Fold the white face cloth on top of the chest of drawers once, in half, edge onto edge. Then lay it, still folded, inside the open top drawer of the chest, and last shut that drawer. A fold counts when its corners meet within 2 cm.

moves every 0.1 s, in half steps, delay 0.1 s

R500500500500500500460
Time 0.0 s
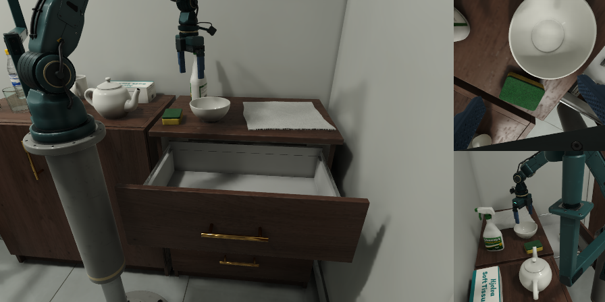C528 R472556496500600500562500422110

R515496494500504500460
R538490484500510500460
R565484472500518500460
R584478465500524500460
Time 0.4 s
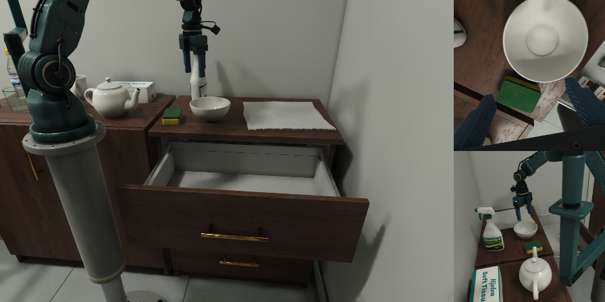C528 R477554494500600500559500419072

R595476461500528500466
R599474459500530500500
R601474456500530500500
R603474456500530500500
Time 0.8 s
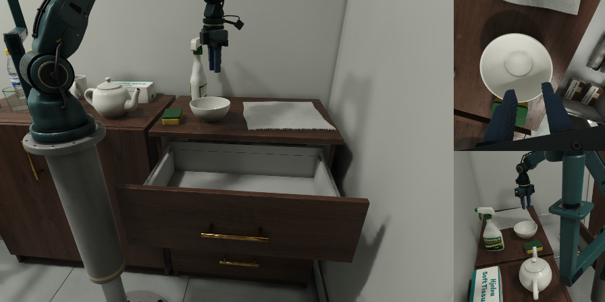C528 R496549486500600500542500409030

R593478461500526500500
R578480468500522498500
R553486478500514498500
hold
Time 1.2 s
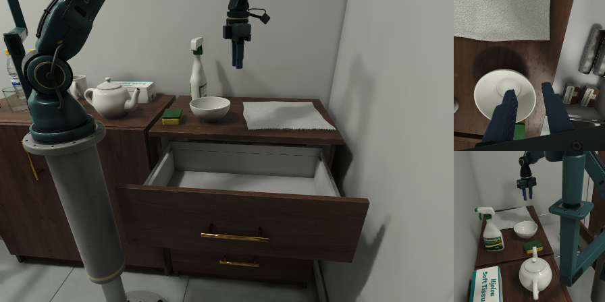C528 R514545478500600500526500403030

R506500497500502500500
R500500500
hold
R502504500
R514522498500504500500
